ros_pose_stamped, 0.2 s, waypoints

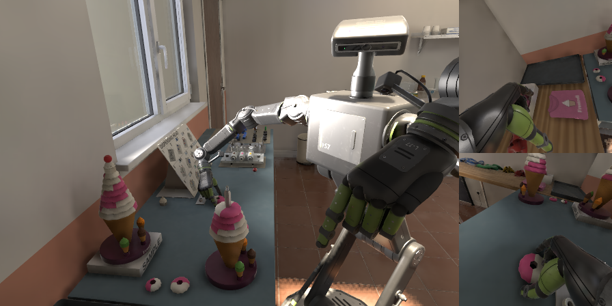R 314 -460 14, -32 28 -91, 65 76 1, 54, tips 16 0 124, 15 94 125, 6 44 74, -10 40 66, -21 39 59. L 472 351 417, -1 -18 -98, -100 8 0, 72, tips 15 12 123, 15 -106 124, 7 -43 74, -10 -40 66, -22 -40 59. Base. Camera 764 545 648, -43 -83 -35, -88 47 -4
right_pose: {position: {x: 0.3144, y: -0.4604, z: 0.0138}, orientation: {x: -0.340, y: -0.915, z: -0.078, w: 0.203}}
right_gripper: {position: 0.0538}
right_thumb: {thumb_x: 0.0158, thumb_y: -0.0002, thumb_z: 0.1241}
right_index: {index_x: 0.0152, index_y: 0.0936, index_z: 0.1253}
right_middle: {middle_x: 0.0062, middle_y: 0.0436, middle_z: 0.0743}
right_ring: {ring_x: -0.0098, ring_y: 0.0400, ring_z: 0.0656}
right_little: {little_x: -0.0214, little_y: 0.0390, little_z: 0.0593}
left_pose: {position: {x: 0.4723, y: 0.3508, z: 0.4172}, orientation: {x: 0.676, y: -0.732, z: 0.061, w: 0.064}}
left_gripper: {position: 0.0720}
left_thumb: {thumb_x: 0.0148, thumb_y: 0.0124, thumb_z: 0.1229}
left_index: {index_x: 0.0153, index_y: -0.1058, index_z: 0.1236}
left_middle: {middle_x: 0.0066, middle_y: -0.0434, middle_z: 0.0741}
left_ring: {ring_x: -0.0102, ring_y: -0.0399, ring_z: 0.0662}
left_little: {little_x: -0.0217, little_y: -0.0395, little_z: 0.0595}
base: {forward: 0.0000, left: 0.0000, turn_left: 0.000}

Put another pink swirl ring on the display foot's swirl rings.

right_pose: {position: {x: 0.3134, y: -0.4602, z: 0.0117}, orientation: {x: -0.339, y: -0.915, z: -0.078, w: 0.203}}
right_gripper: {position: 0.0482}
right_thumb: {thumb_x: 0.0149, thumb_y: 0.0056, thumb_z: 0.1242}
right_index: {index_x: 0.0152, index_y: 0.0878, index_z: 0.1252}
right_middle: {middle_x: 0.0062, middle_y: 0.0437, middle_z: 0.0747}
right_ring: {ring_x: -0.0098, ring_y: 0.0401, ring_z: 0.0657}
right_little: {little_x: -0.0214, little_y: 0.0391, little_z: 0.0595}
left_pose: {position: {x: 0.4722, y: 0.3517, z: 0.4169}, orientation: {x: 0.680, y: -0.727, z: 0.063, w: 0.065}}
left_gripper: {position: 0.0714}
left_thumb: {thumb_x: 0.0148, thumb_y: 0.0136, thumb_z: 0.1227}
left_index: {index_x: 0.0154, index_y: -0.1067, index_z: 0.1235}
left_middle: {middle_x: 0.0067, middle_y: -0.0434, middle_z: 0.0742}
left_ring: {ring_x: -0.0103, ring_y: -0.0399, ring_z: 0.0662}
left_little: {little_x: -0.0215, little_y: -0.0396, little_z: 0.0595}
base: {forward: 0.0001, left: 0.0006, turn_left: 0.000}
